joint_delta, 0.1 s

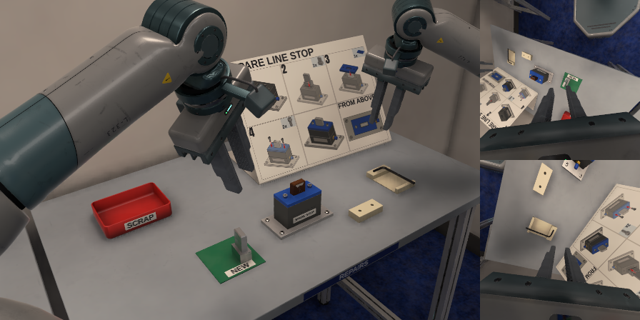R joints 51 77 -23 119 -101 115 -60, 482 -549 146, 22 -19 -96, 97 2 22, 24. L joints 99 19 -67 112 -81 87 -76, 500 -68 239, 11 -41 -91, -12 90 -42, 30. Torso joints 605. Base. Camera 122 359 586, 57 -65 -49, -77 -64 -5

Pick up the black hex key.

R620508352480528521697500 L473530518547470451535500 T502 B500500500
